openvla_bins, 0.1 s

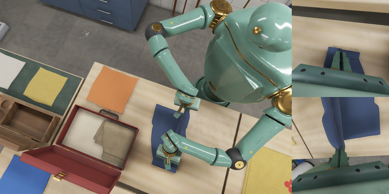R 209 58 926, 22 37 90, -91 -26 32, 4. L 107 343 928, -1 75 66, -91 -28 30, 6. Base. Camera 1060, 0 -29 -96

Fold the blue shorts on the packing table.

124 127 130 126 131 127 9 128 128 128 127 130 127 13 128 128 128
